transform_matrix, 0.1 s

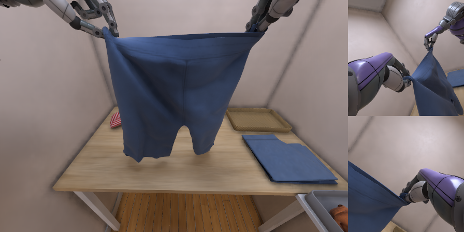R 492 -171 1332, 61 6 -79, 79 7 61, 0, tips 12 43 125, 24 52 126, 1 52 126, -10 43 56. L 492 141 1329, 30 -53 -79, -40 68 -61, 0, tips 17 -44 122, 24 -57 125, 6 -54 125, -10 -43 56. Base. Head 0 36. Camera 173 0 1342, 81 0 -58, 0 -100 0
right matrix: -0.093 0.785 0.612 0.492 0.996 0.075 0.056 -0.171 -0.002 0.615 -0.789 1.332; gripper: 0.000; thumb: 0.012 0.043 0.125; index: 0.024 0.052 0.126; middle: 0.001 0.052 0.126; ring: -0.010 0.043 0.056
left matrix: -0.865 -0.399 0.304 0.492 -0.501 0.680 -0.535 0.141 0.007 -0.615 -0.789 1.329; gripper: 0.000; thumb: 0.017 -0.044 0.122; index: 0.024 -0.057 0.125; middle: 0.006 -0.054 0.125; ring: -0.010 -0.043 0.056
base: 0.000 0.000 0.000
head: -0.001 0.621

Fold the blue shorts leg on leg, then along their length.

right matrix: -0.093 0.784 0.613 0.489 0.996 0.075 0.055 -0.172 -0.003 0.616 -0.788 1.333; thumb: 0.018 0.072 0.114; index: 0.020 0.037 0.121; middle: 0.005 0.039 0.119
left matrix: -0.864 -0.399 0.307 0.489 -0.504 0.680 -0.533 0.142 0.004 -0.615 -0.789 1.330; thumb: 0.017 -0.059 0.115; index: 0.022 -0.047 0.121; middle: 0.005 -0.046 0.120; ring: -0.010 -0.042 0.056
base: -0.057 -0.001 0.000
head: -0.001 0.622
